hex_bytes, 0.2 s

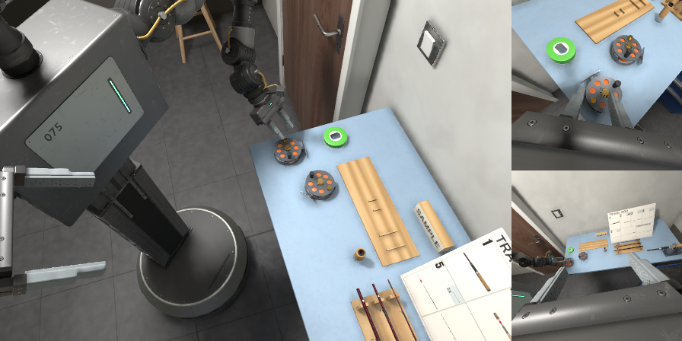R -233 369 149, 77 58 27, 32 1 -95, 110. L 11 909 654, 52 77 -37, -59 0 -81, 42. Base. Camera 999, -8 87 49, 100 9 0

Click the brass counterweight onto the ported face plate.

8008008008008008000008BE7FF7188008008009D2800800800
